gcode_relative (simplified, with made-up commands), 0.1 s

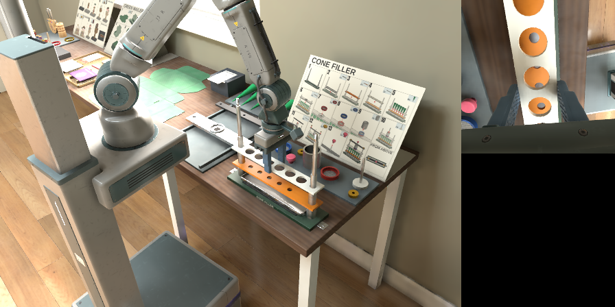R 282 -359 125, 0 0 -100, -99 12 0, 46. Base. Camera -469 -913 832, 59 57 -58, 66 -75 -7

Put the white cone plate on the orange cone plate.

G91 G1 X0.0 Y0.0 Z0.0 A0.0 B0.0 C0.0 S56.6
